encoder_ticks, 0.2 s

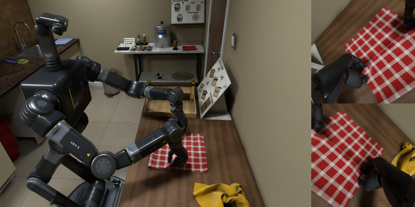R joints 51 14 -39 71 38 -95 26, 533 -119 36, -47 3 -88, 88 12 -46, 12, tips 15 33 124, 24 60 125, 7 61 125, -10 40 63, -21 39 58. L joints 54 15 -45 68 43 -92 27, 539 109 38, -46 -1 -89, -88 14 46, 15, tips 15 -32 124, 24 -62 125, 6 -62 125, -10 -42 62, -21 -39 58. Torso joints 327. Base. Camera 559 -842 833, -11 84 -54, 99 10 -4
2626,2209,1608,2853,2485,970,2340,12,15,33,124,24,60,125,7,61,125,-10,40,63,-21,39,58,2667,2218,1539,2827,2540,1004,2353,15,15,-32,124,24,-62,125,6,-62,125,-10,-42,62,-21,-39,58,327,0,0,2048

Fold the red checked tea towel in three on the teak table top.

2628,2212,1607,2863,2467,991,2346,22,15,26,124,24,67,125,7,68,125,-10,40,65,-21,39,58,2669,2220,1535,2837,2520,1025,2357,25,15,-25,124,24,-69,125,6,-69,125,-10,-42,64,-21,-39,60,327,0,0,2048
